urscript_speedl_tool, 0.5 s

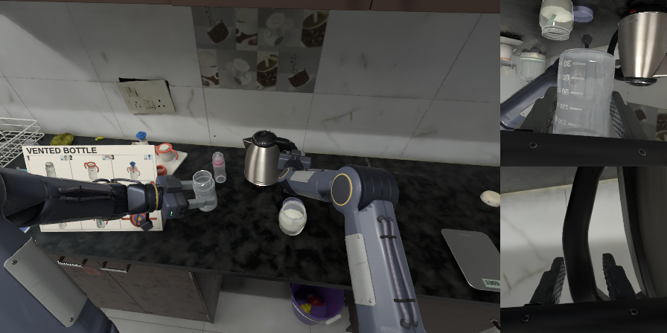R 180 602 724, 22 25 94, -97 0 22, 41. L -121 497 425, 82 38 43, -47 0 88, 56. Base. Head 7 43. Camera 738, 0 68 73, 100 0 0

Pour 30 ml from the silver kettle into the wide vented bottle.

speedl(in_tool([0.000, -0.001, 0.001, 0.00, 0.00, 0.00]), a=5) # right
rq_move(252) # right
speedl(in_tool([0.000, 0.000, -0.001, 0.00, 0.00, 0.00]), a=5) # left
rq_move(148) # left
set_base([0.000, 0.000, 0.000])
set_head([0.00, 0.00])
